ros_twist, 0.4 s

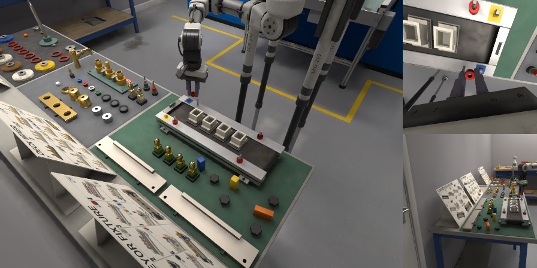R 520 -187 125, 0 0 -100, 38 -92 0, 21. Base. Camera 1120 324 715, -54 -42 -73, -61 79 0

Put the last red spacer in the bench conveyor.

twist: {linear: {x: -0.016, y: 0.027, z: -0.019}, angular: {x: -0.01, y: 0.00, z: -0.05}}
gripper: {position: 0.000}
cmd_vel: {linear: {x: 0.000, y: 0.000}, angular: {z: 0.000}}
